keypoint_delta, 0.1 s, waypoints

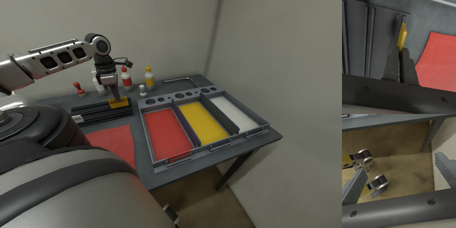R 354 180 53, -25 84 49, 89 0 45, 110. L -241 294 438, 0 100 0, 34 0 -94, 4. Base. Head 42 42. Camera 1227, 0 67 74, 100 0 0

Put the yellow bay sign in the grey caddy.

R500500500500501500500499500 L594467461496501504499501495 B500500500 E498500
